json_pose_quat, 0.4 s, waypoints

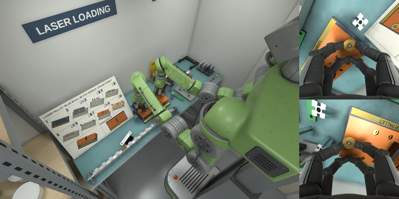R 550 -6 52, 1 0 -100, -36 93 0, 16, tips 17 -16 146, 18 16 145, -18 3 145, -18 -6 145. L 531 177 52, 0 -1 -100, 76 65 -1, 19, tips 19 18 146, 18 -17 146, -18 -4 146, -18 5 145. Base. Camera 46 508 874, 48 -40 -78, -64 -77 0
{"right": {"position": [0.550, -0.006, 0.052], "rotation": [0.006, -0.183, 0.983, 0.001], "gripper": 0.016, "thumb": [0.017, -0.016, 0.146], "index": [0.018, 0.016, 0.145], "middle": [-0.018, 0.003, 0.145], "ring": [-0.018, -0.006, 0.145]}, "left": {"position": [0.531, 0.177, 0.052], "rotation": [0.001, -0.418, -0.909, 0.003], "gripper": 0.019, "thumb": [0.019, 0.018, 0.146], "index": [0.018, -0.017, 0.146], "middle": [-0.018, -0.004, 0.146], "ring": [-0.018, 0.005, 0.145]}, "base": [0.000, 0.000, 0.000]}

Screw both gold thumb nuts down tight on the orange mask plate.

{"right": {"position": [0.545, -0.008, 0.051], "rotation": [0.001, -0.182, 0.983, 0.000], "gripper": 0.001, "thumb": [0.019, 0.015, 0.128], "index": [0.014, -0.025, 0.117], "middle": [-0.018, -0.038, 0.111], "ring": [-0.018, 0.035, 0.113]}, "left": {"position": [0.528, 0.175, 0.054], "rotation": [0.003, -0.476, -0.879, 0.000], "gripper": 0.004, "thumb": [0.019, -0.014, 0.128], "index": [0.018, 0.027, 0.116], "middle": [-0.018, 0.036, 0.111], "ring": [-0.018, -0.035, 0.113]}}
